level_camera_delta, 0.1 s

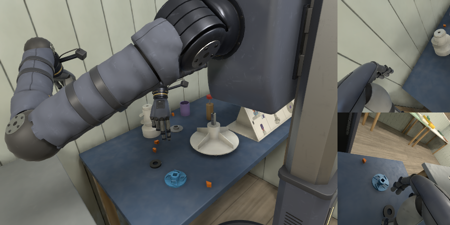R -54 450 733, 0 100 -1, -4 -1 -100, 60, tips 15 10 124, 24 85 125, 6 85 125, -10 40 66, -21 39 59. L -370 264 705, 0 100 0, 19 0 -98, 96, tips 15 12 123, 21 -106 124, 4 -106 125, -13 -107 122, -28 -104 102. Base. Camera 587, -5 44 90, 99 11 0

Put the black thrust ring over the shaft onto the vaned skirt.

R462535485499515501501t500499500i500500501m500499500r500500501l500500501 L500500500 B500500500
